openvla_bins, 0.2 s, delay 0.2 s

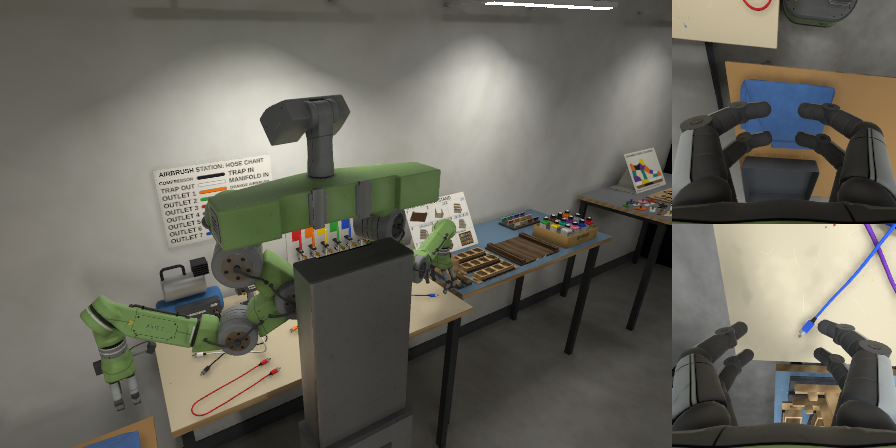R 432 253 1670, 3 92 39, -56 -31 77, 78, tips 18 -48 147, 18 45 145, -18 45 145, -18 -47 146. L -531 444 1017, 2 92 39, 54 31 -78, 26, tips 18 21 131, 18 -21 131, -18 -21 130, -18 21 131. Base. Camera 982, -3 -92 -39

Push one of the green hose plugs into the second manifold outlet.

128 128 128 128 128 128 102 128 133 122 128 123 128 128 123 128 128 134 126 128 128 128 128 128 128 52 128 128 128 128 128 128 128 128 128 128 128 128 128 128 128
